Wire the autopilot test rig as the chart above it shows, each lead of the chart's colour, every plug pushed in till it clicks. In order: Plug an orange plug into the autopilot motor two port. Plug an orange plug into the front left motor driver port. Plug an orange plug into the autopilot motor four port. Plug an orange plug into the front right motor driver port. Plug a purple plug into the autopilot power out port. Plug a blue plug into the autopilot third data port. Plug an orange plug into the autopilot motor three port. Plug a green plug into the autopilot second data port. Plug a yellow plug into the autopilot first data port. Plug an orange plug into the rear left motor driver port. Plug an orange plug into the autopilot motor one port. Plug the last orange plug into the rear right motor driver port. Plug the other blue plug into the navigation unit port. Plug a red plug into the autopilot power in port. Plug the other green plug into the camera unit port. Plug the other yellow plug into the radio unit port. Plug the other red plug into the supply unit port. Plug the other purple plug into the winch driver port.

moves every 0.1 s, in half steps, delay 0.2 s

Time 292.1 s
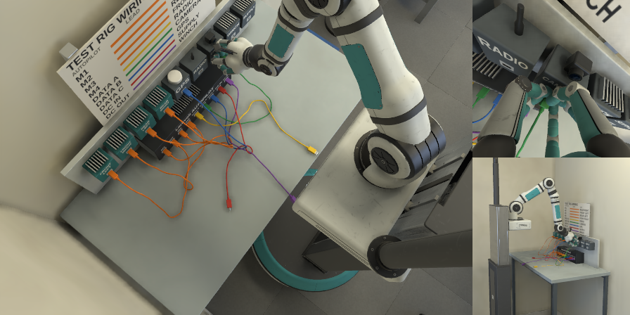C573 R494772419440565547575525561013t500487639i500500631m506511641r493517642l485487642e547632370

R516492490501498498500l499501499
R513494493501498498500l500501499
R509496496501498498500
R505496498t500498501i505498504m502502501r499500501l499501501
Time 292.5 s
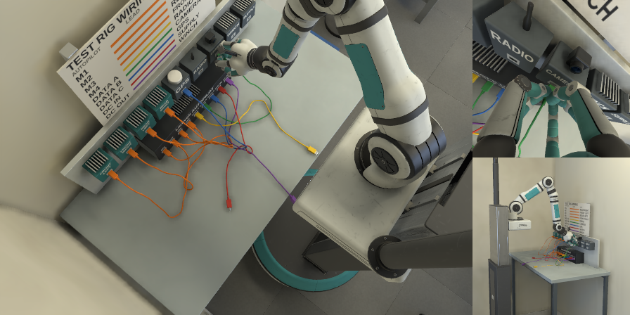C573 R497770416440566546575524562014t500487639i501500631m506511641r492517641l484488641e549630369

Rt500493504i514495510m506507503r496502503l495502503
Rt500490505i519494512m507509504r494504504l493503504
Rt500491506i516495512m505504505r494503504l492503504
Rt500497504i508497508r498500503l498503503
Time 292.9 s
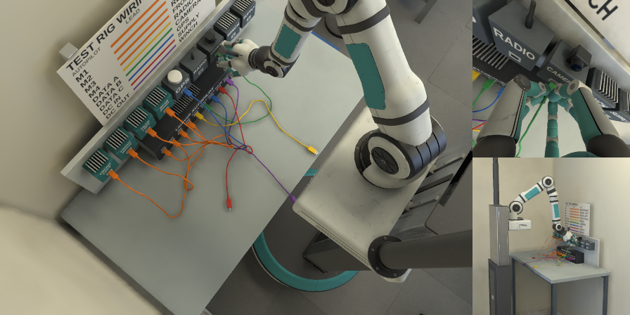C573 R497770416441566546574523563023t500481643i511496639m510516643r489518644l480490644e549630369

Ri503499504m500499502
Rt500504501i498501501m498497500r502497501l503502501
Rt500505500m498497500r503496500l504502500
Rt500504500r503496500l505502500
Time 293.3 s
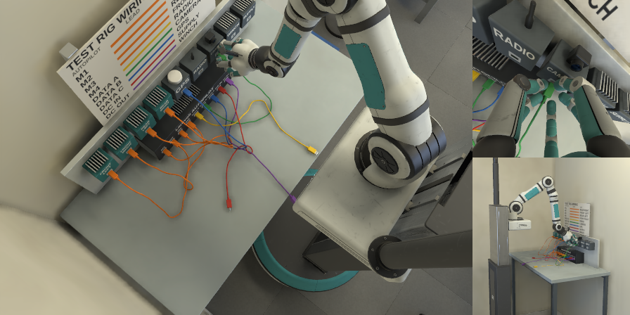C573 R497770416441566546574523563028t500478647i519494647m512517647r487519647l478493647e549630369

Rt500503499i495501498m497496498r503495498l505502498
Rt500504497i493502496m496494496r504494496l507502496
Rt500500501i500500501m499500500r500499499l503501499
R500498500t500499501m501502501r500499500
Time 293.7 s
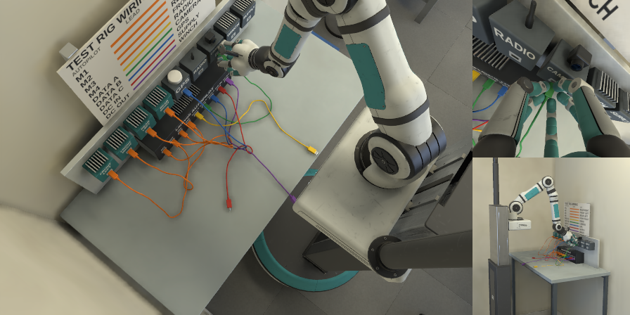C573 R497770416441566546574523563018t500483646i515495645m509513645r490515646l481494646e549630369

Ri504499502r499500501l502501501
R500500500
Rt500503500i498501500m499499501r499501501l501499500
R501502503t500502499i497501499m499499499r501498499l504501498
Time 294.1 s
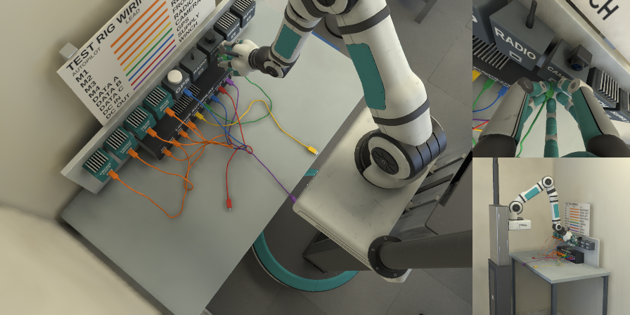C573 R497770416441566546574523563020t500482647i517495646m510514646r489515646l481495647e549630369

R501502503t500506497i492502496m496494496r505493496l509502495
R500502500i493502496
R499500502t500504498i494502497m497495497l509503496
R496498504m498497499r503494497
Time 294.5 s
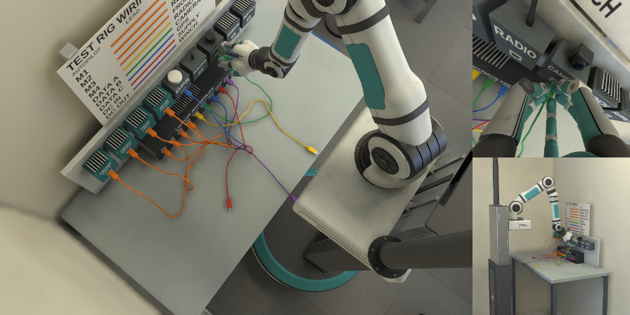C573 R498771416441566546574523563012t500487645i511496644m507510644r491514646l484494646e549630369

R492496507t500501500i498501500m499499500r502495498l506503497
R488494510t500499501i501500501m501501501r501497499l504502498
R487494512
R487492513i499500500m501499500r503495498l507502497
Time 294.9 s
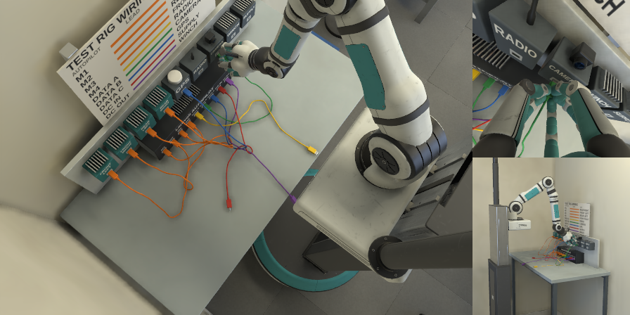C573 R497771416441567546575523562012t500488645i511497644m506510644r490514646l483495646e549630369

R484492514t500502499i497501498m499497499r506493496l510502496
R484494514
R484494514
Ri499500499m500499499r505493496l510501496
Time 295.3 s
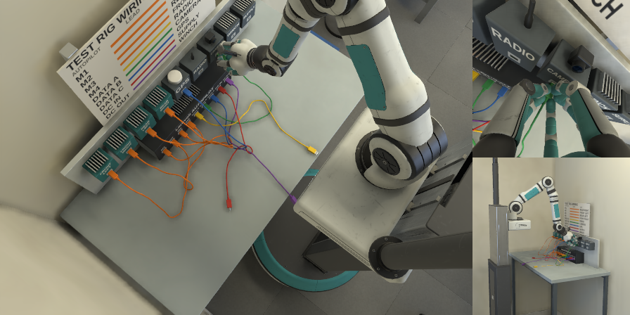C573 R496771417441567545575523562012t500488645i510497644m506510644r488515647l481496647e548630369

Rt500499500i501500500m502501500r504495497l507501497
hold
Ri499500500m501500500l508501497
R490496511t500501499i497501499m499498499r506493496l511501496
R495496506t500496500i503499500m502502500r503498497l505500497
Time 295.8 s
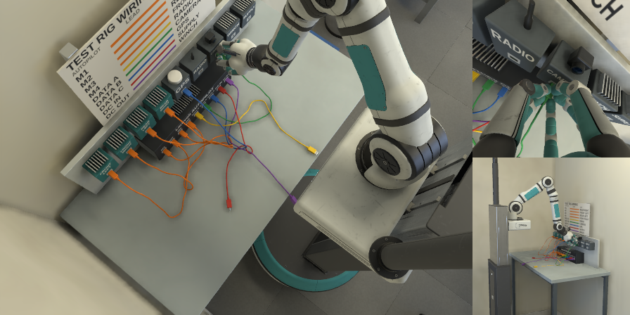C573 R496771417442567545575523562014t500487645i511496644m507511644r487515647l480496647e548630369

R501496503t500488502i512496502m508510503r498505500l496497499
R502498501t500484502i517494502m511514503r494509500l491495500
R504500500i515495502r493510501l490495500
R510498494r495507501l491496501
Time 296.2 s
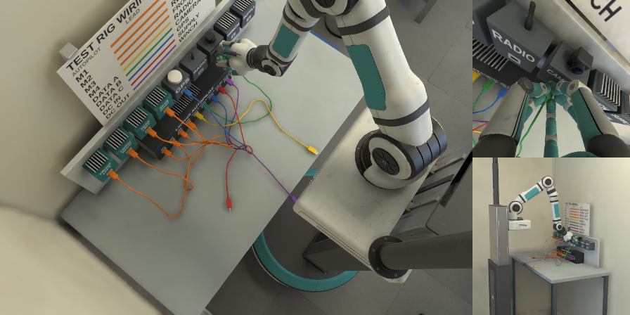C573 R496770417441566546574523563023t500480646i516495645m511515645r488517646l480495646e549630369

R513496491t500497500i510497502r498503500l496499500
R517498488l499500500
R521496486t500498500i503499501m501501500
R528492480
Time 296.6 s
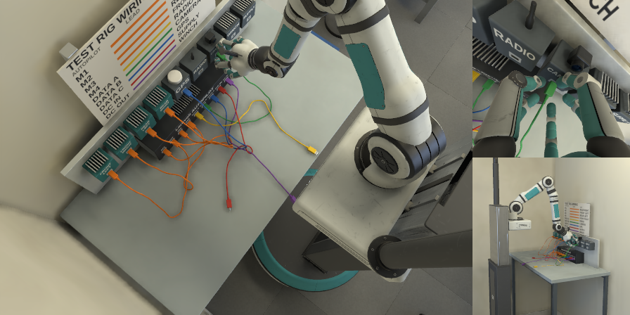C573 R498770416441566546574523563044t500470646i528491646m517524647r482525646l471490647e549630369

R531488478i499500500
R536482473502498496500
R538478470504494491500t500497500i502499500m502502500r498503500l497499500
R539476463507486481500m502503500
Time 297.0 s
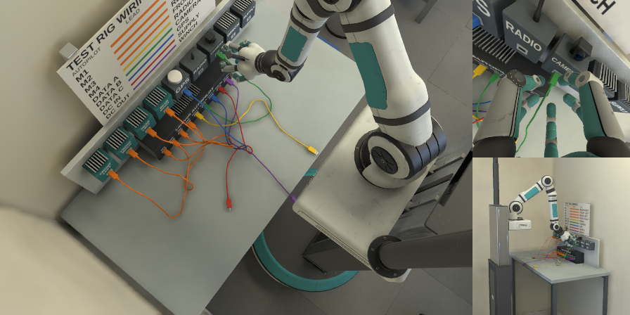C573 R504769411441566546574523563045t500469646i530490647m518525647r482525646l471490646e552626368

R536480460510478471500
R530486462513472464500
R527492464513470462500
R525496468510468462500
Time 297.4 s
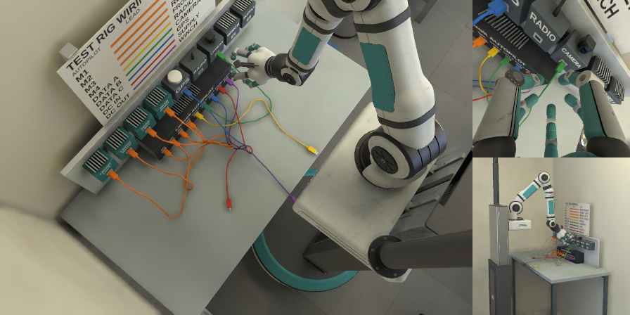C573 R512764403447572544568506573051t500466646i532489647m520527647r480527646l468490646e556618360

R524500470508464462500
R526504471505462462500
R526508471503462463500
R530514472500462464500
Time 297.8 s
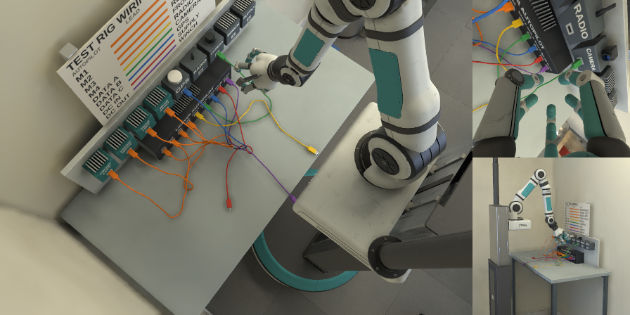C573 R517764396459583537545483588052t500466646i532489647m520528647r480527646l468489646e558613354

R531516473499460466500
R535518475496458467500
R537522476496458469500
R540524478493458470500
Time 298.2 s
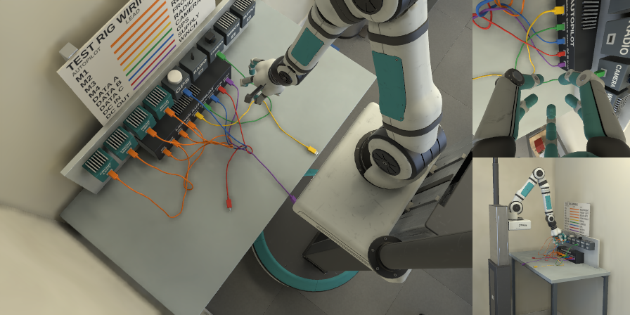C573 R524768389473592527510475596052t500466646i532489647m520528647r480527646l468489646e559612352

R542526479490458470500
R545528478487456473500
R545528478486456475500
R544526479483456476500
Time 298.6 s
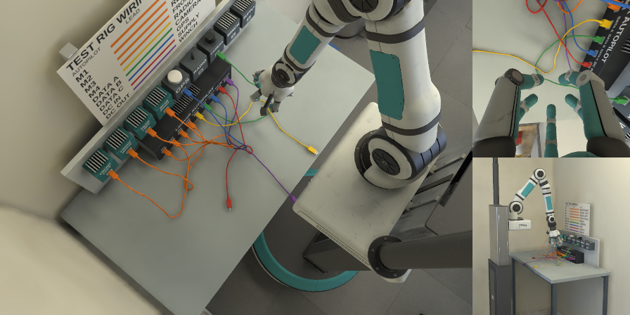C573 R533774384488598514473483595052t500466646i532489647m520528647r480527646l468489646e557615356

R542524479482456478500
R540524478479454480500
R541522476475454483500
R541522476474454485500
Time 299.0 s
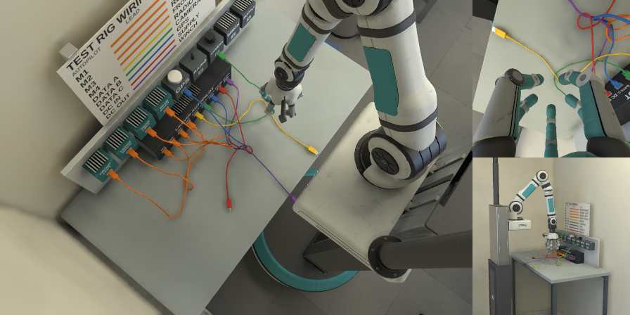C573 R542780379503600500441502581052t500466646i532489647m520528647r480527646l468489646e555619361

R538522477473454487500
R534522477472456488500
R531522478471456490500
R530520479468456493500
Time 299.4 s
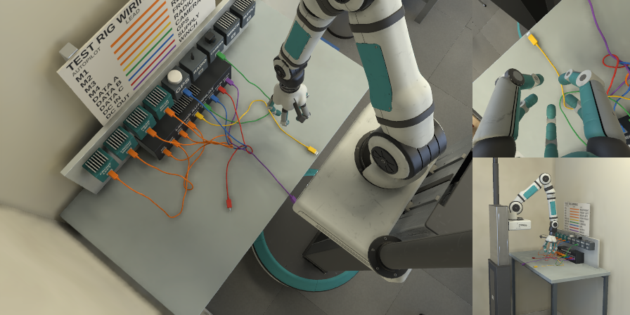C573 R551785373517597483418524552052t500466646i532489647m520528647r480527646l468489646e552626368

R530520479467456495500
R529520479466458496500
R528520480463460497500
R528518480462460499500
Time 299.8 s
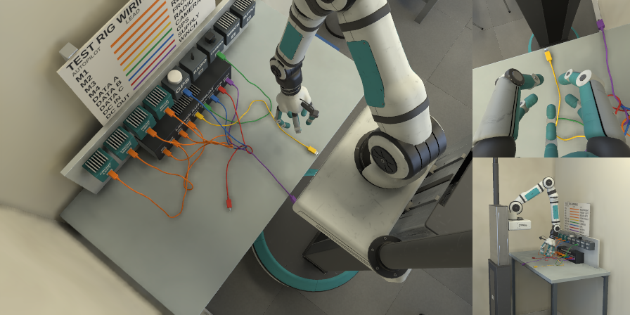C573 R558790368530590468408536515052t500466646i532489647m520528647r480528646l468489646e549635374

R528518480464460500500
R528520480463464502500
R525520481463468502500
R523518485468472502500
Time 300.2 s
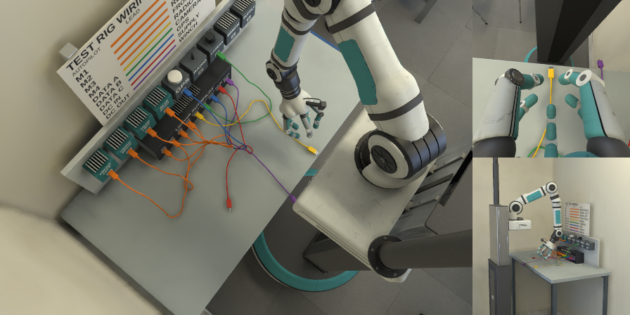C573 R564794363543578455410535476052t500466646i532489647m520528647r480528646l468489646e546646380

R521518486474478503500
R519518485481486502500
R516516486488490501500
R508510493
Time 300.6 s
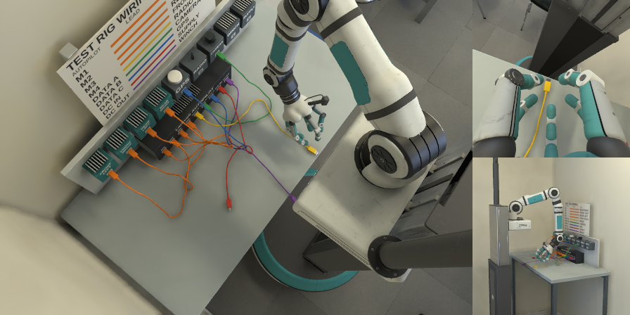C573 R569798360551567447416525452052t500466646i532489647m520528647r480528646l468489646e544656383

R504502497
hold
hold
R504508493500492500500
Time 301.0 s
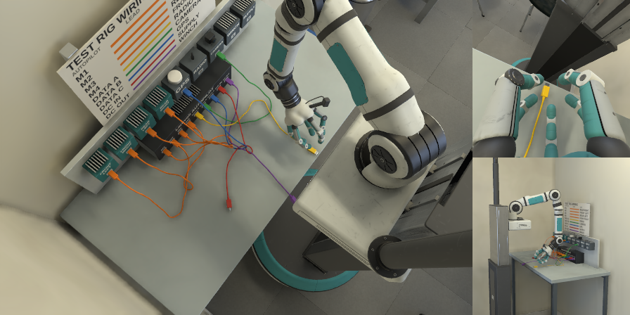C573 R570800358553566446418523448052t500466646i532489647m520528647r480528646l468489646e543658383

R505516485500482500500
R506524479500478500500
R506530479500478500500
R506532483500482500500
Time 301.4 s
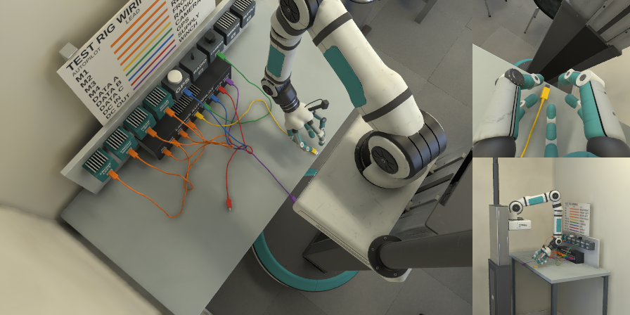C573 R571804356558566452424523440052t500466646i532489647m520528647r480528646l468489646e539661381

R506528487502486501500
R504522493
R504514497t500501500i498501500m499499500r501499500l501501500
R502510501t500505500i495502500m497496500r503496500l505502500
